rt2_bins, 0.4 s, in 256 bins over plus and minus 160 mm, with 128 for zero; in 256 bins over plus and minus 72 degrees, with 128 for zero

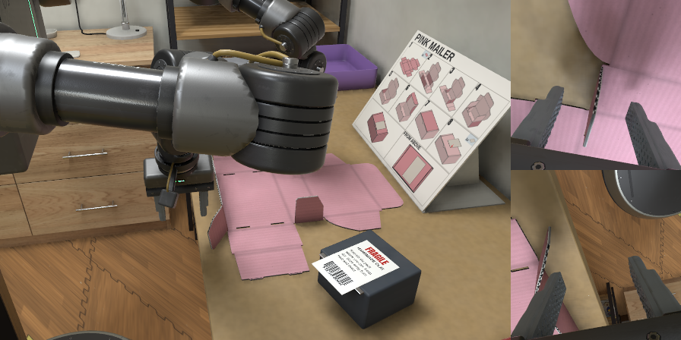R 339 -79 82, 1 26 -96, -100 5 0, 62. L 610 145 52, -12 0 -99, -5 -100 1, 62. Base. Camera 305 -772 585, 20 83 -52, 97 -24 0

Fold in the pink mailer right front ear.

0 124 126 97 128 128 128 110 128 128 128 129 128 128 112 128 128 128
